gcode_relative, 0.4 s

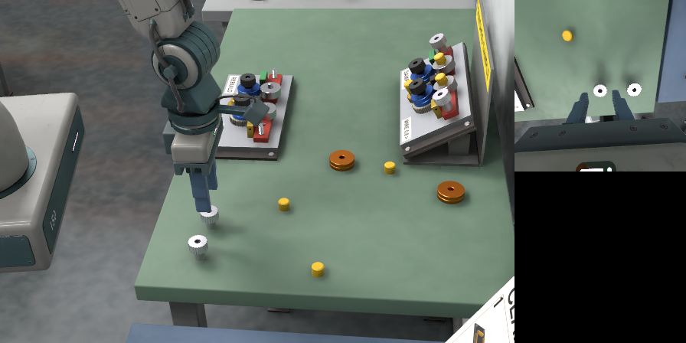R 396 -58 65, 1 1 -100, -16 -99 -1, 40. Base. Camera 502 -984 790, -3 80 -60, 100 -2 -7

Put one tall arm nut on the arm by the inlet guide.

G91 G1 X-0.2 Y0.1 Z-24.6
